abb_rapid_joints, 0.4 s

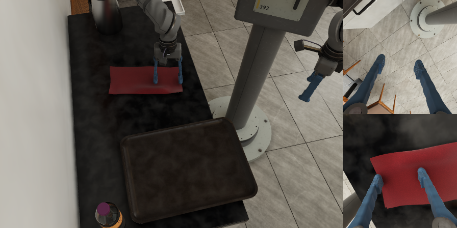R joints 82 79 -91 132 -130 89 8, 412 -334 924, 19 7 -98, 34 -94 0, 85. L joints 106 44 -86 119 -113 120 -66, 420 161 1103, 0 0 -100, -98 19 0, 71. Camera 1115 -63 1865, -50 -18 -85, -34 94 0
T_ROB_R: MoveAbsJ [82.1,79.2,-90.6,131.6,-129.6,89.2,7.8], vmax, fine, tool0;
T_ROB_R: g_MoveTo 85.5;
T_ROB_L: MoveAbsJ [106.5,44.1,-86.1,118.6,-113.1,120.3,-66.0], vmax, fine, tool0;
T_ROB_L: g_MoveTo 71.3;

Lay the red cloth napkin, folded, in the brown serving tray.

T_ROB_R: MoveAbsJ [81.8,79.0,-90.8,131.4,-129.9,88.8,8.0], vmax, fine, tool0;
